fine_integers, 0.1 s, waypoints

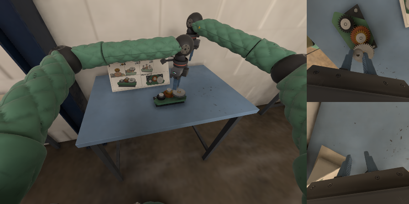R 941 -201 172, 0 0 -100, -47 -88 0, 35. L 675 -104 121, 0 1 -100, 88 -48 -1, 27. Camera 149 1 483, 73 3 -68, 4 -100 0
94135,-20110,17194,-30452,7638,53,3522,67460,-10449,12059,-26921,-15985,-13,2662

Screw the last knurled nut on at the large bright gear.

94110,-20031,17262,-30507,7603,5,3521,68582,-12937,11784,-25975,-17657,-58,0
